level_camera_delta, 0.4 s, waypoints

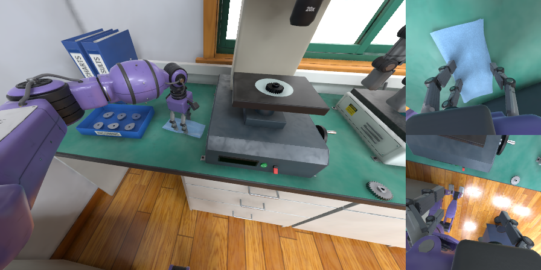R 322 106 160, 0 100 0, 99 0 -16, 128. L -92 461 501, 3 100 6, 37 -7 93, 81. Camera 481, 0 74 67, 100 0 0

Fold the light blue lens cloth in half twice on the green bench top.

R500500500 L500480499500508500499
